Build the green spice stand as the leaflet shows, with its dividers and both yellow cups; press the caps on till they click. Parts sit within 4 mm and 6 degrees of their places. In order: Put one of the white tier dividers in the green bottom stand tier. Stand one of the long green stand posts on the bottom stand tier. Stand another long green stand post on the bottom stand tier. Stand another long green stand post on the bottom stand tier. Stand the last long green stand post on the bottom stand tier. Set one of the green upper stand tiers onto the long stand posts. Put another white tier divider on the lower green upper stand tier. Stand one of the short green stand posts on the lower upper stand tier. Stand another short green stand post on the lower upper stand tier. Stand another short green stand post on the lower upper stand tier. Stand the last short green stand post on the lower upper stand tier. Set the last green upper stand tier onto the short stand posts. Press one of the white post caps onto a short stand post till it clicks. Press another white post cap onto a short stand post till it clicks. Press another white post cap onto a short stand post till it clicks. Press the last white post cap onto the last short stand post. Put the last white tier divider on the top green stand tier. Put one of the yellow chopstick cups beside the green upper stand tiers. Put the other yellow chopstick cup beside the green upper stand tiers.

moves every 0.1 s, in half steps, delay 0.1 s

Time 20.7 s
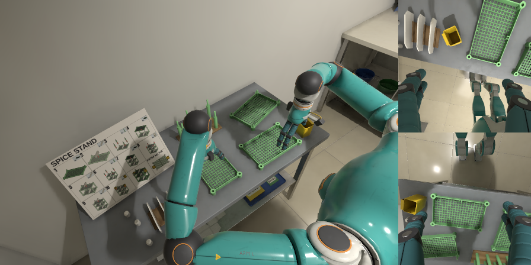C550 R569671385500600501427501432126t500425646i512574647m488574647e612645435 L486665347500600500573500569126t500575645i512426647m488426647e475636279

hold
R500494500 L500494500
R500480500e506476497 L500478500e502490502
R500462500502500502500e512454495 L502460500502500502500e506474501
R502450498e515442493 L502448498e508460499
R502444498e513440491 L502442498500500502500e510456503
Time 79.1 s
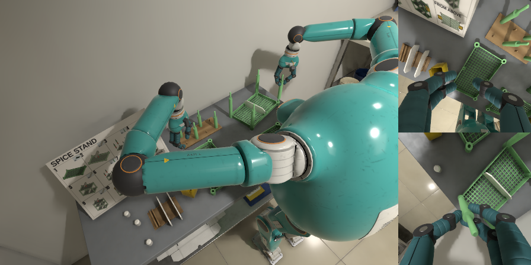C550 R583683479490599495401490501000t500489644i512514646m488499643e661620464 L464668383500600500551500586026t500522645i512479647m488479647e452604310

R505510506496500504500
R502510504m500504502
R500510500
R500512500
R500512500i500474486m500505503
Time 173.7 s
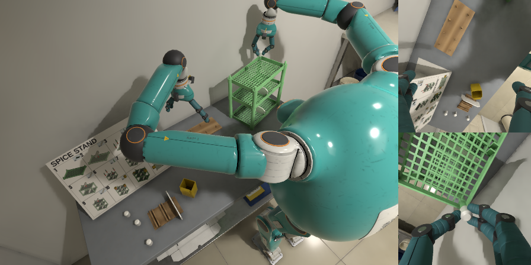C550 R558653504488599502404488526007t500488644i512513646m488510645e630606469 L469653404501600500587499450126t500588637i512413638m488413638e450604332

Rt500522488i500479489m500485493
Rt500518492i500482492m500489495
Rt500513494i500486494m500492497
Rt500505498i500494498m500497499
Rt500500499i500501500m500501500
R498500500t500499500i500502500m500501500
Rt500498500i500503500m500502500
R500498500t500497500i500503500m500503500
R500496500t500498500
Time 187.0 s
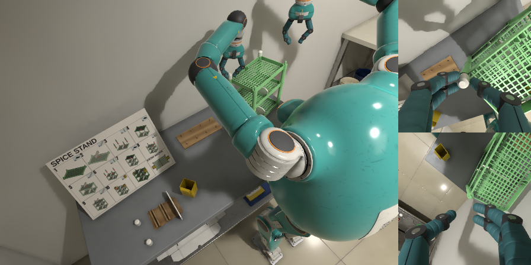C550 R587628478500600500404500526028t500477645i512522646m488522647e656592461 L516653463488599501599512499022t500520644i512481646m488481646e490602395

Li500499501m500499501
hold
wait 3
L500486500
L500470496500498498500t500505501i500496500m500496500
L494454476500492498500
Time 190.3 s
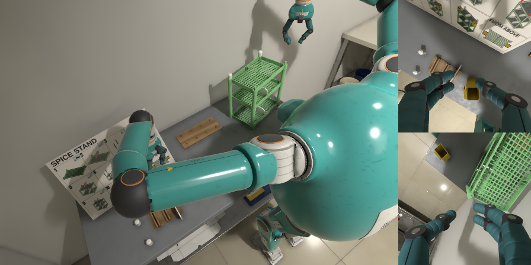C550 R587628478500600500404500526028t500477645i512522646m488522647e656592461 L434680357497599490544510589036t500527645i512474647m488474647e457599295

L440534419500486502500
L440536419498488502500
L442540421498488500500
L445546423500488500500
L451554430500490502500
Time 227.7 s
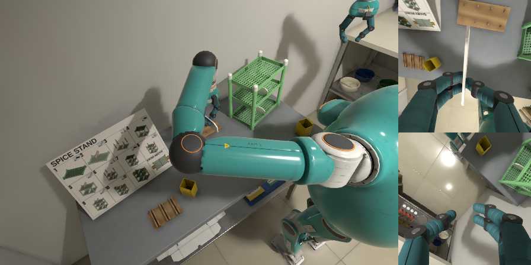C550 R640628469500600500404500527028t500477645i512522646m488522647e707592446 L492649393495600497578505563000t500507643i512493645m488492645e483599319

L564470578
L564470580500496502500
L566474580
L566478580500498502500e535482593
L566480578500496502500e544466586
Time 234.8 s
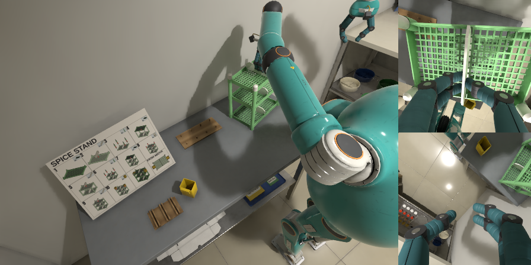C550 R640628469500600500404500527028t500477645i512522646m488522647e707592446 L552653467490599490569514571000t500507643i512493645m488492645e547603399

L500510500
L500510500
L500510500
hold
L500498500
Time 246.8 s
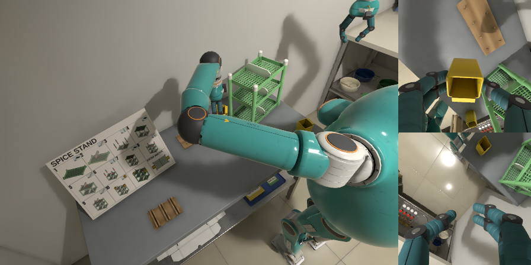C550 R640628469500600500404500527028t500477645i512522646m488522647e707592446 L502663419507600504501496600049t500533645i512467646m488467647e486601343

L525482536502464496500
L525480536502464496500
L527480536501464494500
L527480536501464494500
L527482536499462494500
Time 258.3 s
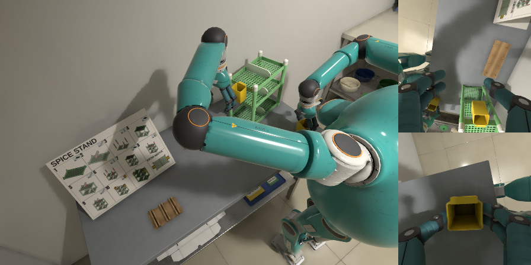C550 R599706426519598507536500407049t500467645i512533646m488533647e649636461 L501638399500600499430501571066t500543646i512459647m488459647e487588326

R502466504500504502500
R507438513502514504500
R516418525502524504500
R519412534503532506500
R520414538503536506500
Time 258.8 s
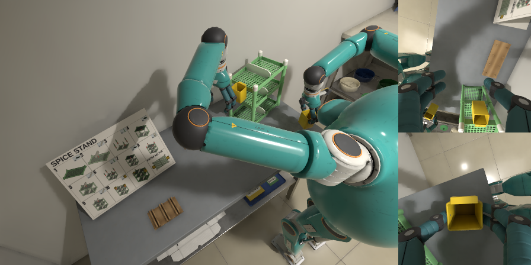C550 R602689430516599506520502402049t500467645i512533646m488533647e657625464 L501637399500600500430501571066t500543646i512459647m488459647e487588326

R518420543502536504500
R514426545502536504500
R510434547503538506500
R508438547503538506500
R507442550502536504500
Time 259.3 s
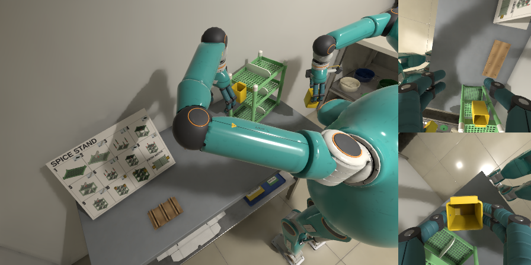C550 R606669443512599503485505401049t500467645i512533646m488533647e670613464 L501638399500600499430501571066t500543646i512459647m488459647e487588326

R505446550502536504500
R503450550502538504500
R501454550500538504500
R499456550501536506500e516474495
R499460550503536506500e512476495
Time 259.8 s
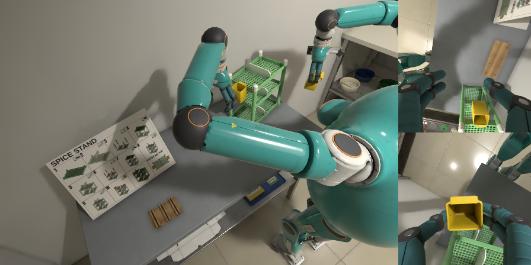C550 R607655456508600500451504413049t500467645i512533646m488533647e676605462 L501638399500600499430501571066t500543646i512459647m488459647e487588326

R497464551502538504500e506482495
R495466549500538504500
R495468549500536504500
R493472549498536504500
R490476547498536504500
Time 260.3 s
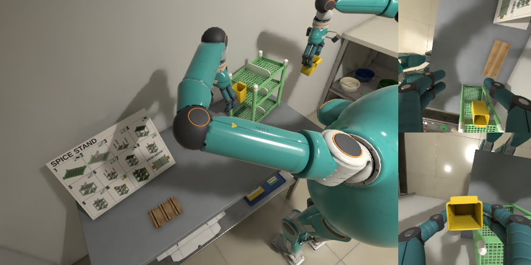C550 R606646470504600498424502435049t500467645i512533646m488533647e676602462 L501638399500600499430501571066t500543646i512459647m488459647e487588326

R488478547500538502500
R488480545500538502500
R486482545498538504500
R486486543498536504500
R484488542498536502500
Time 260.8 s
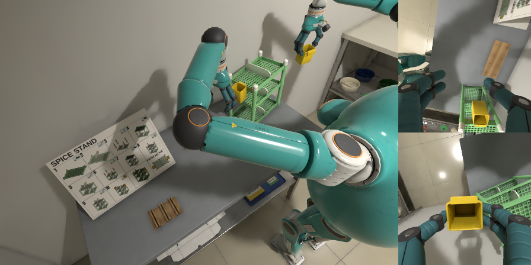C550 R602641482500600496406498466049t500467645i512533646m488533647e671601462 L501638399500600499430501571066t500543646i512459647m488459647e487588326

R482490540498538502500
R481494538498538502500
R481496538498536502500
R479498536496536502500e472494499
R477502532496538502500
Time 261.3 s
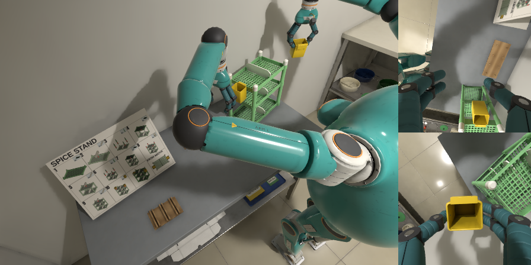C550 R598639492496600494400496498049t500467645i512533646m488533647e664600462 L501638399500600499430501571066t500543646i512459647m488459647e487588326

R475504530496538502500
R474506527496538502500
R472510525496536502500
R470514521496536500500
R469516515496536500500
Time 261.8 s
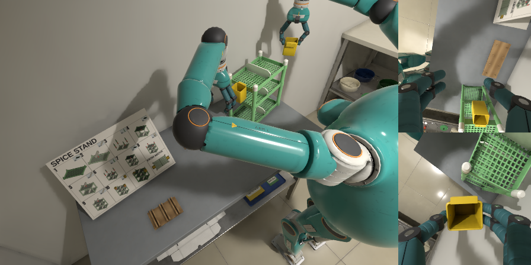C550 R590641500492599491407496537049t500467645i512533646m488533647e652601462 L501637399500600499430500571066t500543646i512459647m488459647e487588326

R467520509494538501500
R464526505494538501500
R459532496494534501500
R458536486494530501500
R466532483496522502500
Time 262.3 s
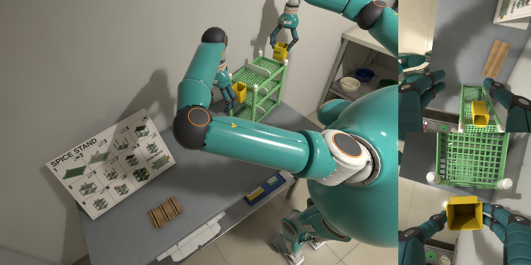C550 R579649500488599489424498565049t500467645i512533646m488533647e644605461 L501638399500600499430501571066t500543646i512459647m488459647e487588326

R476524484498514502500
R489510491
R496504496
hold
hold
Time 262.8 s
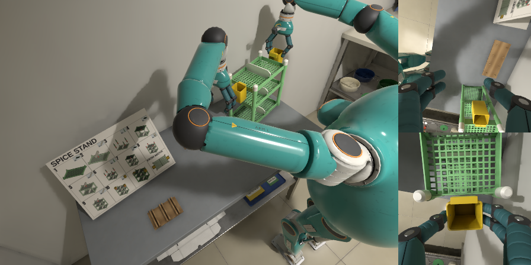C550 R576652498486598489429498570049t500467645i512533646m488533647e643607461 L501638399500600499430501571066t500543646i512459647m488459647e487588326

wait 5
R500502500
R498504496500500498500
R495506492
R493506493498502498500
R495508494e496496498
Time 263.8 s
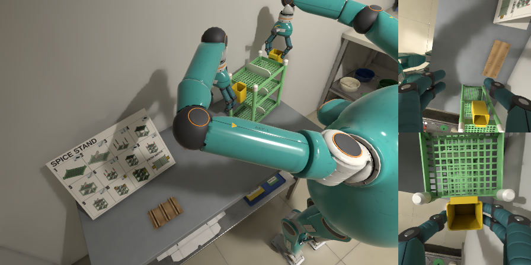C550 R575653497487598488429500570049t500467645i512533646m488533647e642608461 L501638399500600499430501571066t500543646i512459647m488459647e487588326

R498510496
R500510498
R500512498
R498510500
R498510500
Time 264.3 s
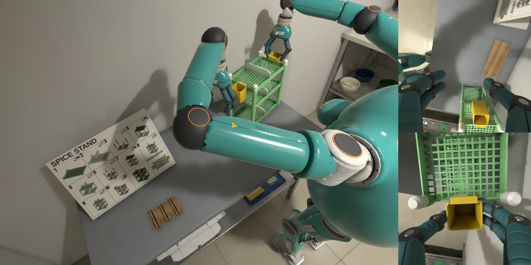C550 R575656496488598488429500571049t500467645i512533646m488533647e642608461 L501638399500600499430501571066t500543646i512459647m488459647e487588326

R500512500
R502512500
R500510500
R500510500
R500508500
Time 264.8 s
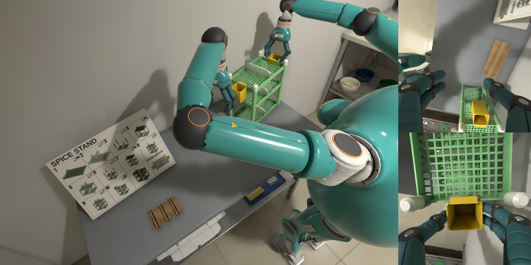C550 R575660496488598488429500571049t500467645i512533646m488533647e643610461 L501638399500600499430501571066t500543646i512459647m488459647e487588326

hold
hold
Rt500524493i500481496m500481495
Rt500507499i500494499m500494499
R500500502t500499500i500501500m500501500
hold
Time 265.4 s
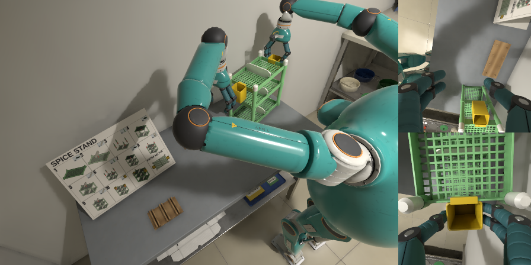C550 R575660496487598488429500571051t500466645i512534646m488534647e643610461 L501638399500600499430501571066t500543646i512459647m488459647e487588326

R500500500t500499500i500502500m500502500
Rt500498500i500503500m500503500
Rt500494500i500507500m500507500
Rt500493500i500506500m500506500
Rt500496500i500503500m500503500
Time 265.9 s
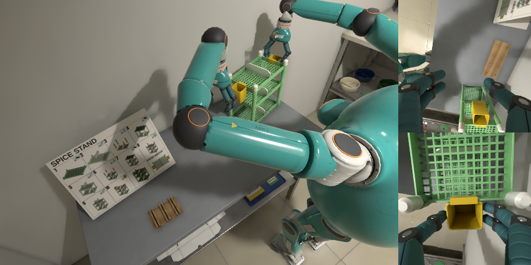C550 R575660496488598488429500571064t500459645i512540647m488540647e643610461 L501637399500600499430501571066t500543646i512459647m488459647e487588326

hold
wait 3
R500486500
R502468502
R513442505502500498500
R526426504504500496500
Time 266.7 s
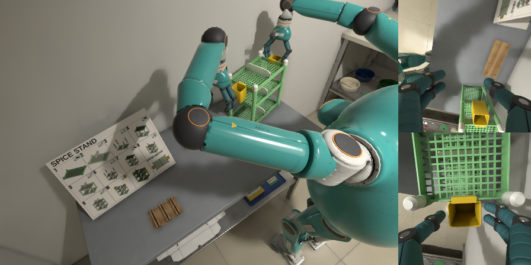C550 R575655497488598488429500571066t500458645i512541646m488541647e643607461 L501638399500600499430501571066t500543646i512459647m488459647e487588326

R553430491505500493500
R580446478507500493500
R593460467507500493500e605472506
R597470459505500493500e604476500
R596474455505500493500e602478492
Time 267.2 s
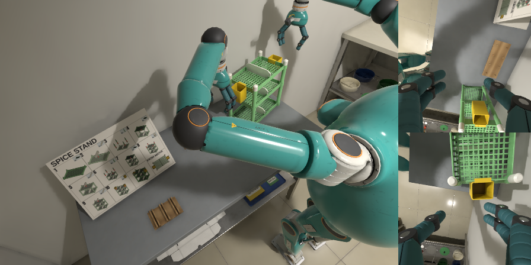C550 R594639491493600494429499571066t500458645i512541646m488541647e665598462 L501637399500600499430501571066t500543646i512459647m488459647e487588326

R594478455505500491500
R592480455503500492500
R585488462503500494500
R562500474
R537510486500500496500
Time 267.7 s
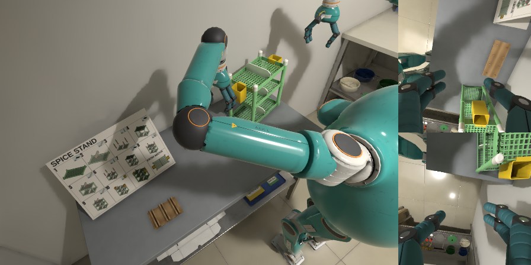C550 R617635481499600500429499571066t500458645i512541646m488541647e685595458 L501638399500600499430501571066t500543646i512459647m488459647e487588326

R516510495
hold
hold
hold
hold
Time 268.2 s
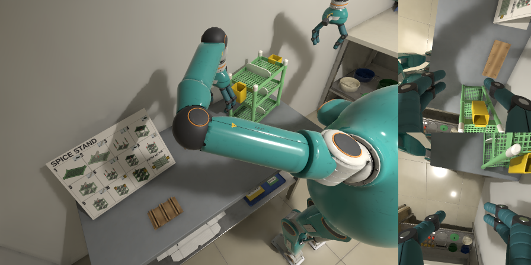C550 R622636479501600500429501571066t500458645i512541646m488541647e690595456 L501638399500600499430501571066t500543646i512459647m488459647e487588326

hold
hold
hold
hold
hold
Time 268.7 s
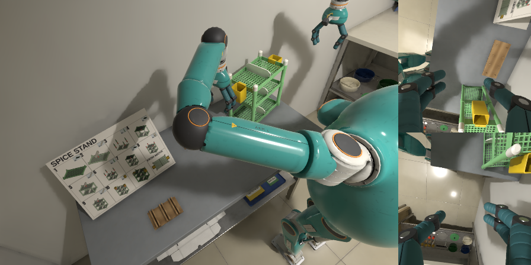C550 R622636479501600500429501571066t500458645i512541646m488541647e690595456 L501638399500600499430501571066t500543646i512459647m488459647e487588326

done
